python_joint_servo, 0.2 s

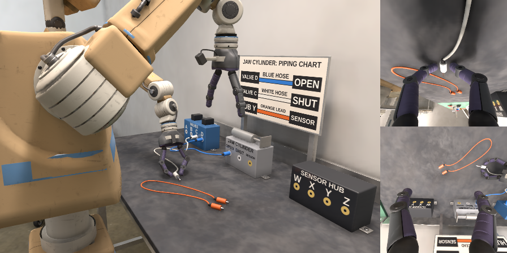R joints 134 -8 -113 66 -84 50 67, 404 -67 290, 0 0 -100, 0 100 0, 126, tips 0 -74 146, 0 74 147. L joints 99 37 -124 103 -38 13 -30, 373 168 16, -5 -43 -90, 99 -13 0, 23, tips 0 20 146, 0 -20 146. Torso joints 484. Base. Camera -28 -675 426, 46 85 -25, 88 -48 1
right.servo_j([2.347, -0.132, -1.979, 1.157, -1.462, 0.875, 1.177])
right.gripper.move(0.126)
right.move_thumb(0.000, -0.074, 0.146)
right.move_index(0.000, 0.074, 0.147)
left.servo_j([1.728, 0.642, -2.163, 1.801, -0.660, 0.226, -0.529])
left.gripper.move(0.023)
left.move_thumb(0.000, 0.020, 0.146)
left.move_index(0.000, -0.020, 0.146)
torso.move(0.484)
base.move(0.000, 0.000, 0.000)

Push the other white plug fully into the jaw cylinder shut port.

left.servo_j([1.726, 0.642, -2.163, 1.805, -0.659, 0.221, -0.529])
left.gripper.move(0.018)
left.move_thumb(0.000, 0.016, 0.146)
left.move_index(0.000, -0.015, 0.146)
